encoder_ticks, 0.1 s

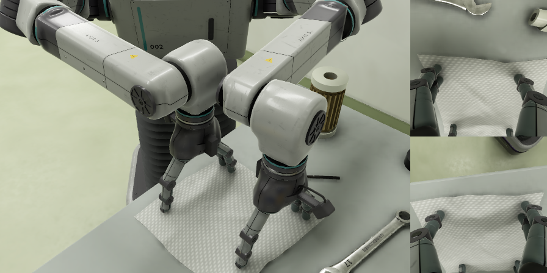R joints 133 6 -110 57 -62 88 95, 681 33 914, 1 0 -100, -66 75 -1, 126, tips 0 -69 145, 12 78 144, -12 77 144. L joints 136 15 -116 60 120 -87 170, 790 156 915, 0 1 -100, 66 -75 0, 126, tips 0 72 145, 12 -71 147, -12 -71 147. Torso joints 91. Camera 1218 41 1493, -75 1 -66, 2 100 0
3566,2113,793,2693,1342,3052,3132,126,0,-69,145,12,78,144,-12,77,144,3594,2214,731,2731,3412,1057,3985,126,0,72,145,12,-71,147,-12,-71,147,91

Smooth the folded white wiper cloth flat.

3567,2113,794,2697,1343,3052,3137,123,0,-71,144,12,68,147,-12,67,146,3598,2218,727,2738,3415,1058,3986,126,0,74,145,12,-73,146,-12,-73,146,90
